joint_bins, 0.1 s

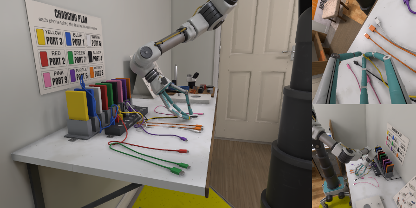R joints 47 37 -83 81 85 -98 39, 341 -249 26, -67 -6 -74, 74 8 -67, 9, tips 0 -15 199, 7 5 201, -8 5 201. Torso joints 520. Base. Camera 214 562 286, 30 -92 -25, -95 -30 -2

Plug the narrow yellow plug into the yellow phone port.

128 127 128 127 128 128 127 9 128 128 128 128 128 128 128 128 128 128 128 128 128
